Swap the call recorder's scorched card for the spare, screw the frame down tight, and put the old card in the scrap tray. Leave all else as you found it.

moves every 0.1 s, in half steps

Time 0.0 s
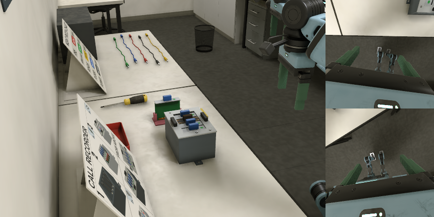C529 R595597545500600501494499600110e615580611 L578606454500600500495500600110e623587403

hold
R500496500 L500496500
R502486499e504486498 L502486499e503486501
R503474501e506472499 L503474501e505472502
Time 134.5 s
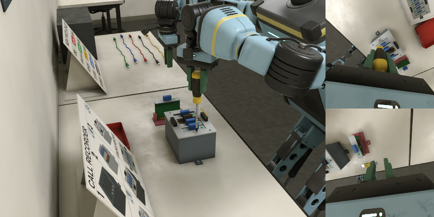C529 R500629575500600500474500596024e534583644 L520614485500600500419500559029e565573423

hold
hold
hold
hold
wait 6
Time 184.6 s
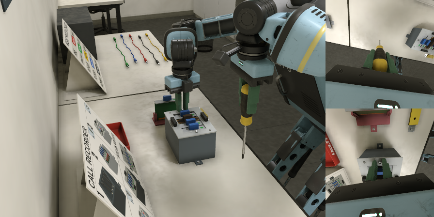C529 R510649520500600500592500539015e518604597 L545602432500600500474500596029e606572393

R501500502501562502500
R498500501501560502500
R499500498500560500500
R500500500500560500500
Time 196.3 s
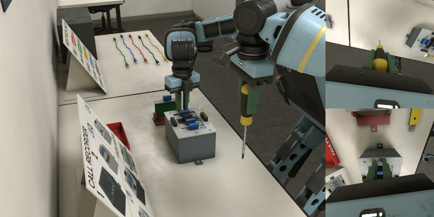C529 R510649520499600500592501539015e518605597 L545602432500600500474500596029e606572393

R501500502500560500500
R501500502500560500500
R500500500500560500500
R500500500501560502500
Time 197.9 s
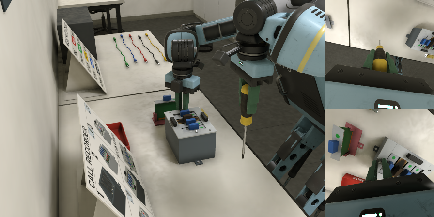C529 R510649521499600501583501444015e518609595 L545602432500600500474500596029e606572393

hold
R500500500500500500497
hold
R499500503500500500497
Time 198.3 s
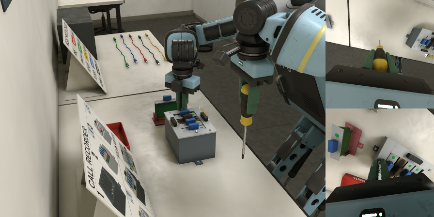C529 R510649520499600501583501444008e518609595 L545602432500600500474500596029e606572393

hold
hold
R500500500
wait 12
R500500500500488500500
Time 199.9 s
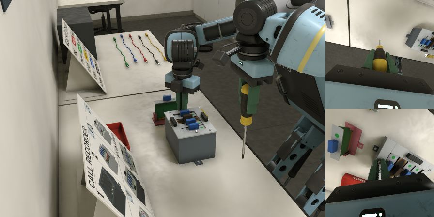C529 R510649520499600501583501444008e518609595 L545602432500600500474500596029e606572393

R500500500500456500500
R500500500500432500500
R500500500500424500500
R500500500500422500500
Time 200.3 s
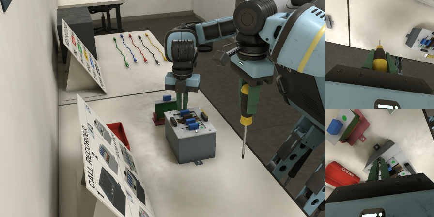C529 R510649520499600500599501485008e518607596 L545602432500600500474500596029e606572393

R500500500500422500500
R501500502500422500500
R501500502500422500500
R501500502500422500500
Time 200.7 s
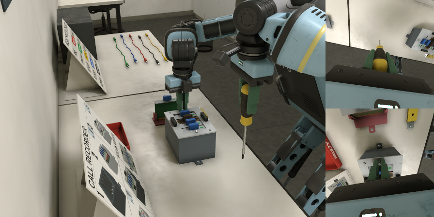C529 R511649520499600500590501543008e518605597 L545602432500600500474500596029e606572393

R500500500500422500500
R500500500500422500500
R500500500500422500500
R500500500500422500500
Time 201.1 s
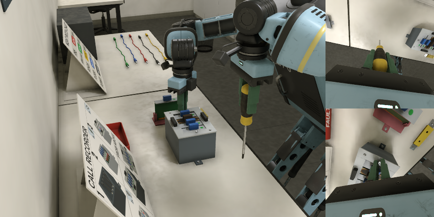C529 R511649520499600499550501587008e518604597 L545602432500600500474500596029e606572393

R500500500500422500500
R500500500500422500500
R500500500500422500500
R500500500500422500500
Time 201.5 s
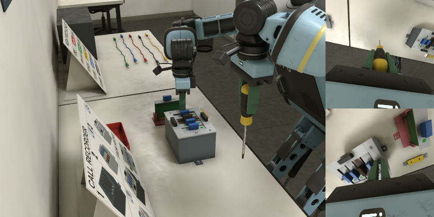C529 R511649520500600499493501600008e517602598 L545602432500600500474500596029e606572393

R500500500500422500500
R498500501500422500500
R498500501500422500500
R498500501501422502500
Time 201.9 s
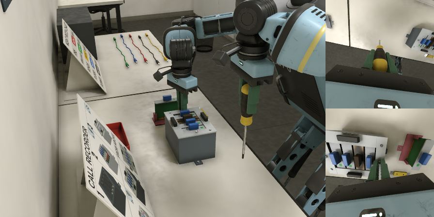C529 R511649520501600499437501578008e517601598 L545602432500600500474500596029e606572393

R500500500501436502500
R500500500500466500500
R500500500500490500500
hold
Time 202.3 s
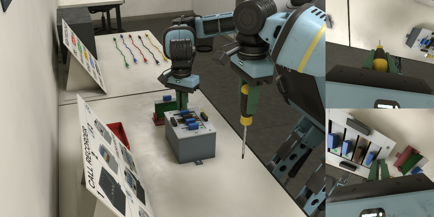C529 R511649520501600499417501556008e517601598 L545602432500600500474500596029e606572393

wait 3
R500498500
hold
R500496500
hold
R500500500
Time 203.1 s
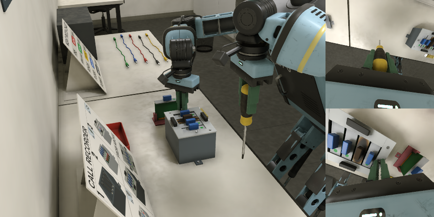C529 R511649520501600499417501556008e517601598 L545602432500600500474500596029e606572393

hold
hold
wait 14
R500500500500500500507
hold
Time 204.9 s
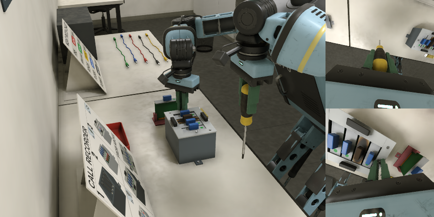C529 R511649520501600499417501556015e517601598 L545602432500600500474500596029e606572393

hold
hold
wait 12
R500500500500500500497
hold
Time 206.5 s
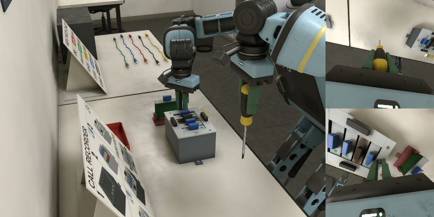C529 R511649520501600499417501556012e517601598 L545602432500600500474500596029e606572393

R500500500500500500497
hold
R500500500500500500497
hold
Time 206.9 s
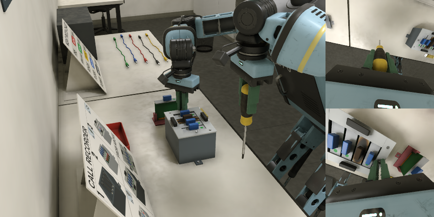C529 R511649520501600499417501556008e517601598 L545602432500600500474500596029e606572393

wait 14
R500500500500500500507
hold
hold
hold
hold
hold
hold
hold
hold
hold
hold
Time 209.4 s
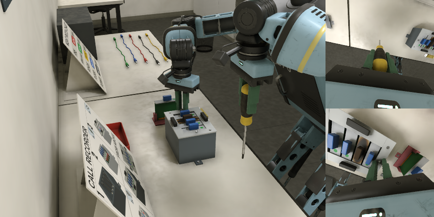C529 R511649520501600499417501556015e517601598 L545602432500600500474500596029e606572393

R500500500500510500500
R500500500500534500500
R500500500500552500500
R500500500502560499500
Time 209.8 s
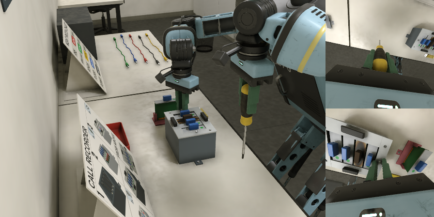C529 R511649520501600499428501569015e517601598 L545602432500600500474500596029e606572393

R500500500502562499500
R500500500500560500500
R502500499500560500500
R500500500500560500500
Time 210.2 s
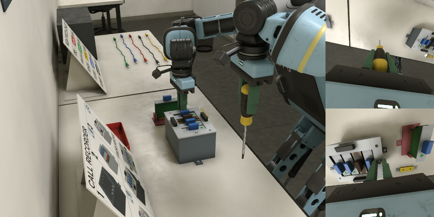C529 R511649520501600500473500596015e517602597 L545602432500600500474500596029e606572393

R500500500500560500500
R500500500502560499500
R500500500501560497500
R500500500500560500500
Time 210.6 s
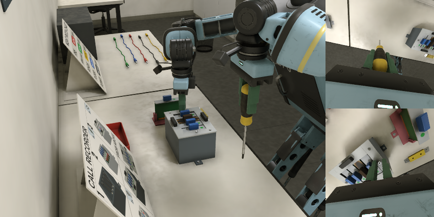C529 R511649520501600500512500599015e517603597 L545602432500600500474500596029e606572393

R501500502500560500500
R500500500500560500500
R500500500502560499500
R500500500502562499500
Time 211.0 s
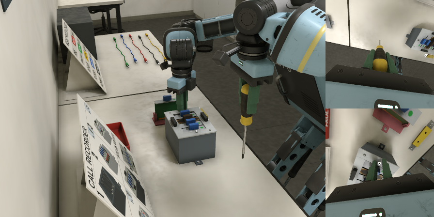C529 R511649520501600500560499580015e518604597 L545602432500600500474500596029e606572393

R500500500500562500500
R500500500500560500500
R500500500500560500500
R500500500502560499500
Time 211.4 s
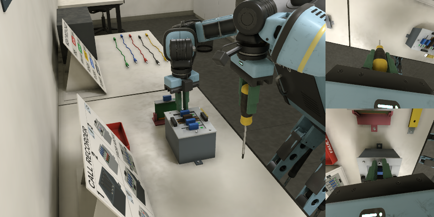C529 R511649520502600499590499544015e518606597 L545602432500600500474500596029e606572393

R500500500502560499500
R500500500500560500500
R500500500500560500500
R501500502500560500500
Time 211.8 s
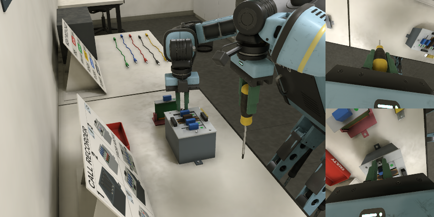C529 R511649521502600499600498505015e518607597 L545602432500600500474500596029e606572393

R500500500500560500500
R500500500502560499500
R500500500502560499500
R500502500500552500500
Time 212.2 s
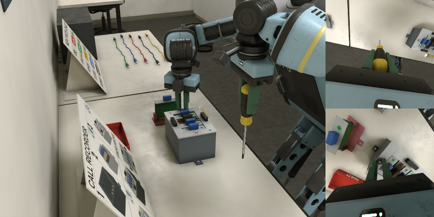C529 R511649521502600499592498460015e519609596 L545602432500600500474500596029e606572393

R500500500500528500500
hold
hold
hold
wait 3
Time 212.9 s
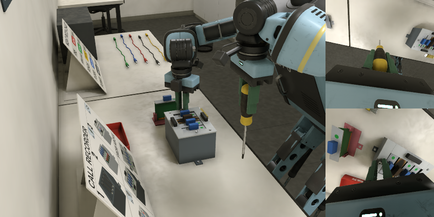C529 R511649521502600499583498444015e519609596 L545602432500600500474500596029e606572393

R500500500500500500497
hold
R500500500500500500497
hold
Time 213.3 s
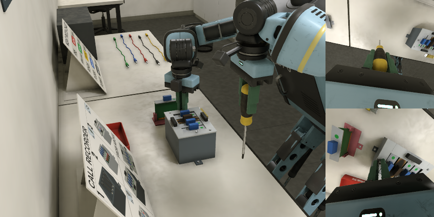C529 R511649521502600499583498444009e519609596 L545602432500600500474500596029e606572393

R500500500500500500497
hold
hold
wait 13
R500500500500494500500
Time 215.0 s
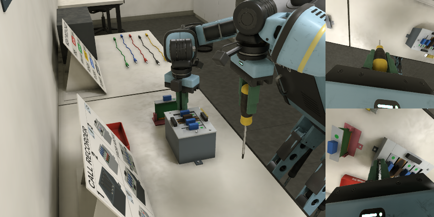C529 R511649521502600499583498444008e519609596 L545602432500600500474500596029e606572393

R500500500500482500500
R500500500500474500500
R500500500500470500500
R500500500498470501500
